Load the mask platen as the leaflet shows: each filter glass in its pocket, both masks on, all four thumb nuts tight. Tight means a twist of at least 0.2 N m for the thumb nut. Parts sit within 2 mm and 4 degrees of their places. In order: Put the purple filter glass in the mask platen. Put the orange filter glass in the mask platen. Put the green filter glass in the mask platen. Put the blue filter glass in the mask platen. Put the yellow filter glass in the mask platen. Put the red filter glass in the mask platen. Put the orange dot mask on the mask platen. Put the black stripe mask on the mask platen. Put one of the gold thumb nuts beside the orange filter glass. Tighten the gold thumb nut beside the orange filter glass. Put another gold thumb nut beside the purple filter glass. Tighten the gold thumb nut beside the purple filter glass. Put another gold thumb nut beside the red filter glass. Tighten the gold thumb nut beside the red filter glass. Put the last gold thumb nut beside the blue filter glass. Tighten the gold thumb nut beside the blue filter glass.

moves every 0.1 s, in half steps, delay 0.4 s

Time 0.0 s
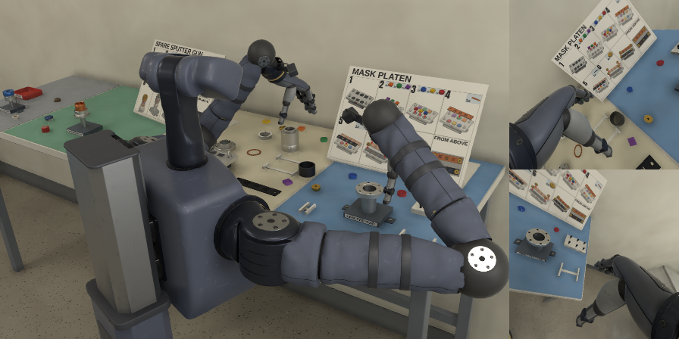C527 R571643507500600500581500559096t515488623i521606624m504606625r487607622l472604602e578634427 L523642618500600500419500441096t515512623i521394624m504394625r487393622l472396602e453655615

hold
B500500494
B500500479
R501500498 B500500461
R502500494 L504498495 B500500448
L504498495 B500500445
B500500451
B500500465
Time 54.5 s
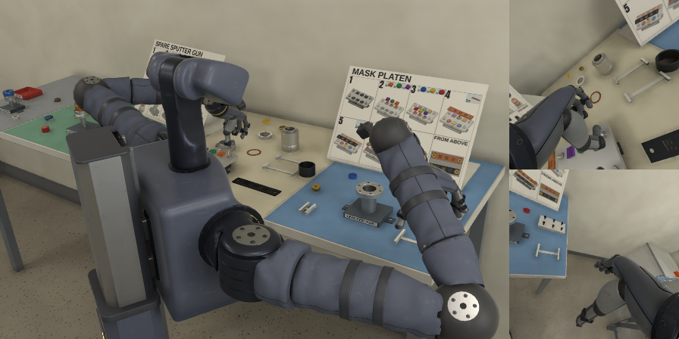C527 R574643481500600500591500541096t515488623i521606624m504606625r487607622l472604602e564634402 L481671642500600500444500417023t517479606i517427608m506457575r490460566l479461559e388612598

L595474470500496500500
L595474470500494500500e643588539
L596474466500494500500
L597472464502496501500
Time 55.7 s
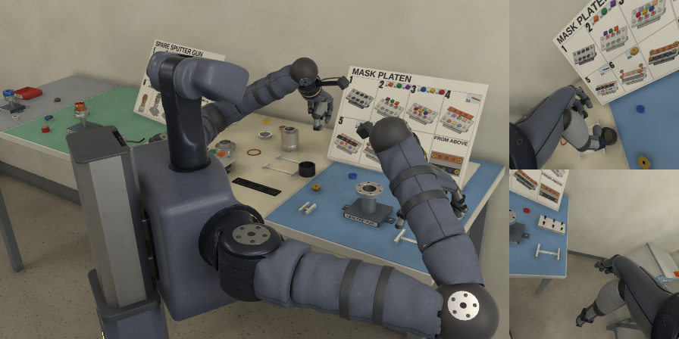C527 R574643482500600500591500541096t515488623i521606624m504606625r487607622l472604602e564634402 L545653620499600499454499411023t517480606i517427608m506457575r490460566l479461559e462643621

L518590495501496498500
L504580499
L499560502501498498500
L498538501
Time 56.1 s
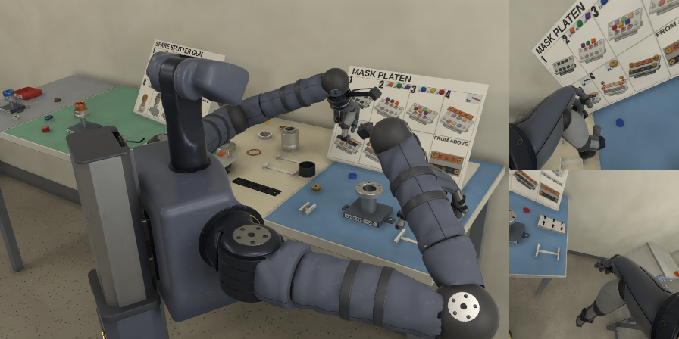C527 R574643481500600500591500541096t515488623i521606624m504606625r487607622l472604602e564634402 L560660615499600500457500410023t517480606i517427608m506457575r490460566l479461559e478641616

L498520499
L500510500
hold
L500502500
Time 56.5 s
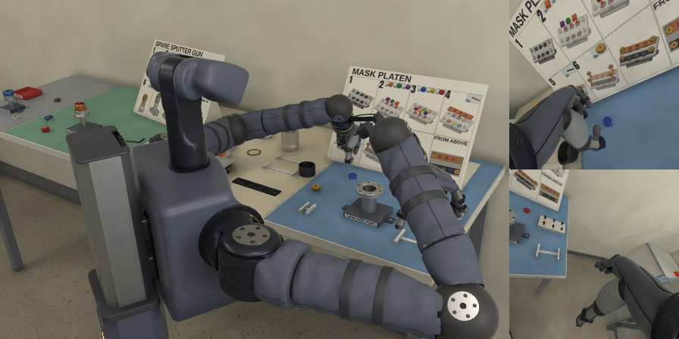C527 R574643482500600500591500541096t515488623i521606624m504606625r487607622l472604602e564634402 L562678615500600500459500409023t517480606i517427608m506457575r490460566l479461559e477649615

hold
hold
hold
L501518498
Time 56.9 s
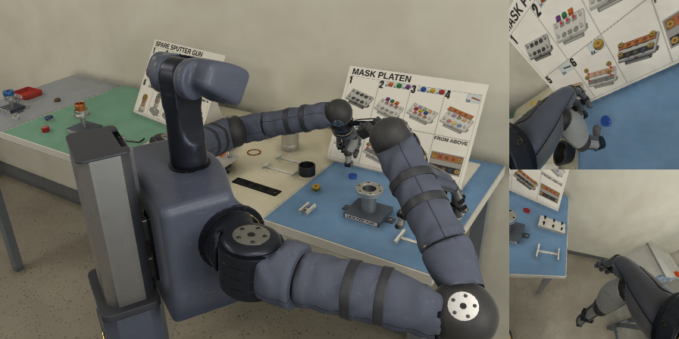C527 R574643482500600500591500541096t515488623i521606624m504606625r487607622l472604602e564634402 L563680615500600500459501409023t517480606i517427608m506457575r490460566l479461559e476651615

L501538498e496510499
L501550498e492514500
L500548500
L500538500
L500524500
L500512500
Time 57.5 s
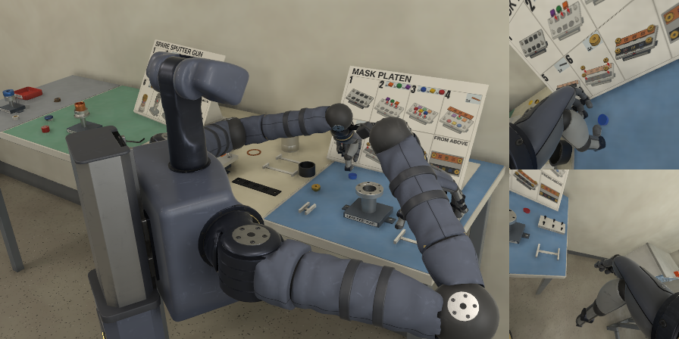C527 R574643481500600500591500541096t515488623i521606624m504606625r487607622l472604602e564634402 L563684614500600500459500409023t517480606i517427608m506457575r490460566l479461559e476652615

hold
hold
Lt500496500i500504500
Lt500495500i500505500
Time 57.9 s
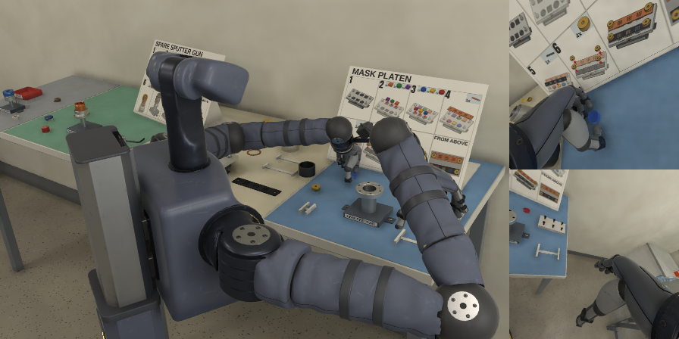C527 R574643482500600500591500541096t515488623i521606624m504606625r487607622l472604602e564634402 L563693614500600500459500409023t517480606i517427608m506457575r490460566l479461559e475655614

Li500505500
Li501505500
Lt501498500i501505500
Li501505500
Lt500497500i500505500
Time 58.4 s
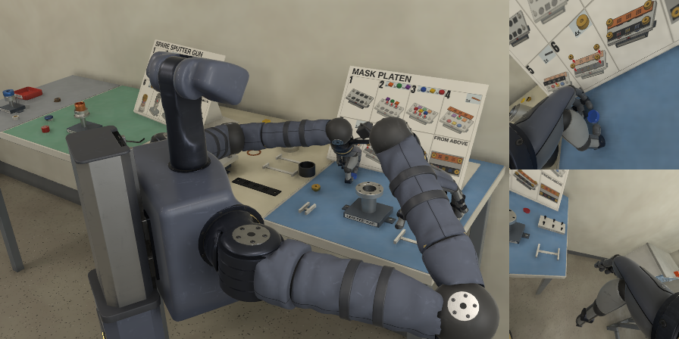C527 R574643482500600500591500541096t515488623i521606624m504606625r487607622l472604602e564634402 L563693614500600500459500409019t517477606i517430608m506457575r490460566l479461559e475655614

Lt500501500i500501500
Lt500498499i500502499m500500499r500500499
Lt500496498i501504497m500500497r500500497l500500498
Lt500494498i501505497l501500497
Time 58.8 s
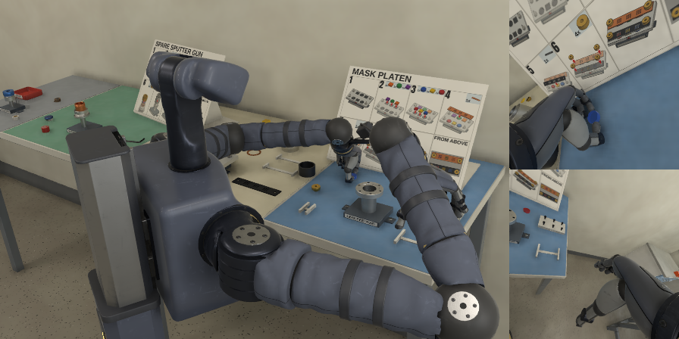C527 R574643482500600500591500541096t515488623i521606624m504606625r487607622l472604602e564634402 L563693614500600500459501409013t517474607i518436608m506457575r490460566l479461559e475655614

Lm500500497r500500497
Li501507498m500500497r500500497l501499497
Lt500498499i501505499m500500497
Lt500499499m500500497r500500497l500500498
Lm500500497r499499498l500499499
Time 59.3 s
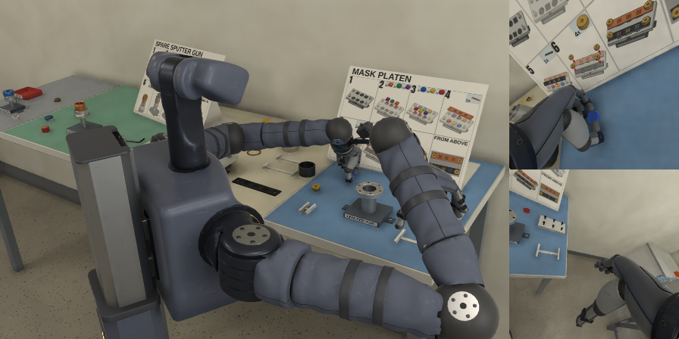C527 R574643482500600500591500541096t515488623i521606624m504606625r487607622l472604602e564634402 L563693614500600500459501409011t517472606i518436608m506457572r490460563l479461557e475655614

L498492499m500499498
L498478499i500504498r499498500l500499500
L500460500
L500444500
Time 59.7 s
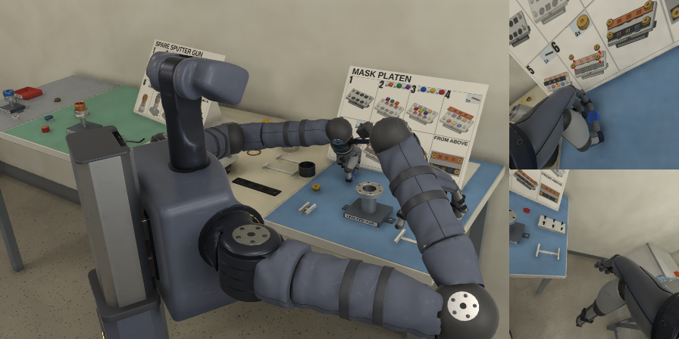C527 R574643482500600500591500541096t515488623i521606624m504606625r487607622l472604602e564634402 L563693614500600500459501409011t518472607i518436608m506457568r491460560l479461554e475655614

L498426499498502501500
L496412501499504502500
L482406504500504500500e497456510
L465408505500504500500e481454516
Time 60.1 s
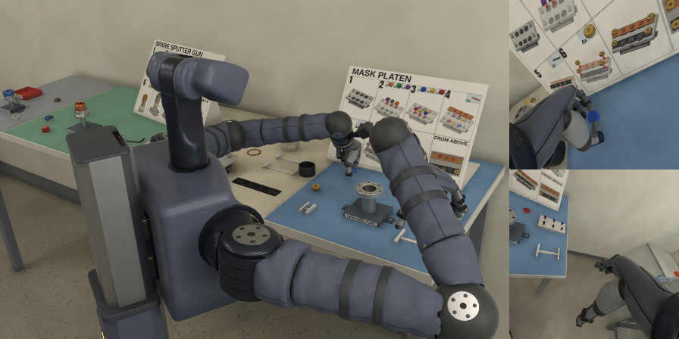C527 R574643482500600500591500541096t515488623i521606624m504606625r487607622l472604602e564634402 L562687615500600500459501409011t518472607i518436608m506456567r490458560l479459554e475654615

L439424510500504500500
L420448513500504500500t500498499i501505498
L406474518500506500500r500500499
L400494518499506502500t500497499m500500499l500500499
